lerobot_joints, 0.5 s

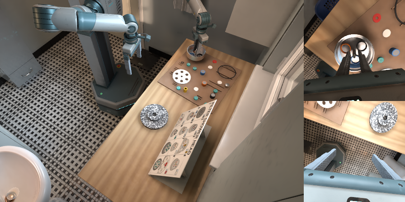R joints -16 125 19 122 -60 73 -142, 447 -405 250, 0 0 -100, 0 -100 0, 128. L joints 93 8 -100 61 -83 83 -84, 731 18 71, 0 0 -100, 68 -73 0, 26. Torso joints 681. Base. Camera 834 -1114 1088, -20 51 -84, 93 36 -1
{"right_j1.pos": -15.5, "right_j2.pos": 125.2, "right_j3.pos": 19.0, "right_j4.pos": 122.1, "right_j5.pos": -60.4, "right_j6.pos": 72.9, "right_j7.pos": -141.6, "right_grip.pos": 100, "left_j1.pos": 92.6, "left_j2.pos": 7.9, "left_j3.pos": -99.9, "left_j4.pos": 61.3, "left_j5.pos": -83.1, "left_j6.pos": 82.7, "left_j7.pos": -84.1, "left_grip.pos": 20, "t1.pos": 680.5, "forward.pos": 0.0, "left.pos": 0.0, "turn_left.pos": 0.0}

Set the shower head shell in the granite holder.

{"right_j1.pos": -15.5, "right_j2.pos": 125.2, "right_j3.pos": 19.0, "right_j4.pos": 122.1, "right_j5.pos": -60.4, "right_j6.pos": 72.9, "right_j7.pos": -141.7, "right_grip.pos": 100, "left_j1.pos": 92.2, "left_j2.pos": 7.8, "left_j3.pos": -100.0, "left_j4.pos": 60.9, "left_j5.pos": -83.2, "left_j6.pos": 82.4, "left_j7.pos": -84.3, "left_grip.pos": 0, "t1.pos": 680.6, "forward.pos": 0.0, "left.pos": 0.0, "turn_left.pos": 0.0}
